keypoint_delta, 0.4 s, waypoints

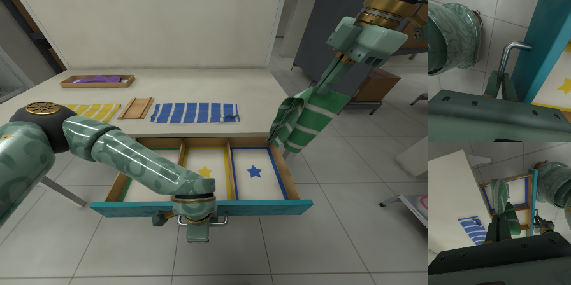R 257 155 333, -18 98 6, 1 7 -100, 3. L -36 466 122, 0 100 2, -1 -2 100, 12. Base. Head 0 46. Camera 1190, 0 72 70, 100 0 0

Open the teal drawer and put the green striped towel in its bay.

R500500500500500495500499504 L501500491499502489498500498 B500500500
